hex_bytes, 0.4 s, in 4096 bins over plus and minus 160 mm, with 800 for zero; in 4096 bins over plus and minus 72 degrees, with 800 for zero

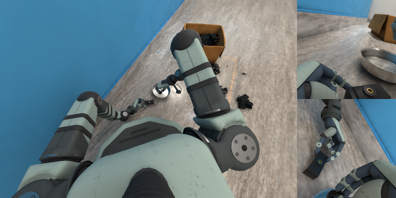R 87 617 373, 0 100 0, -100 0 8, 4, tips 13 32 104, 20 49 105, 5 48 105, -9 36 47. L -23 700 318, 86 49 17, 20 0 -98, 15, tips 12 -21 104, 12 -58 105, 5 -38 53, -9 -36 47. Head -17 63. Camera 725, 0 89 45, 100 0 0

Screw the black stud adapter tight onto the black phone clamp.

9729DC7FC800808644FFF8008008008008008007FA7F17F6800800800800800801800800800FFF800800800800800800800800800800800800800800
